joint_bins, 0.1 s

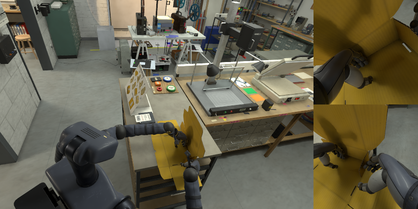R joints 32 45 -29 120 40 -73 89, 557 -171 920, 21 64 -73, 88 -45 -14, 45, tips 15 17 125, 20 76 125, 4 77 125, -12 78 122, -27 80 110. L joints 68 5 -62 65 46 -67 21, 668 -54 878, 0 -1 -100, -85 52 -1, 38, tips 15 -22 124, 21 -74 126, 4 -76 125, -12 -77 122, -27 -79 110. Torso joints 630. Base. Camera -61 -377 1860, 61 48 -63, 66 -75 8

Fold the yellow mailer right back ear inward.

129 126 127 127 126 127 128 120 128 128 128 128 128 128 128 128 128 128 128 128 128 128 128 128 128 128 128 128 128 128 133 128 130 128 128 127 128 128 128 128 128 128 128 128 128 128 128 128 128 128
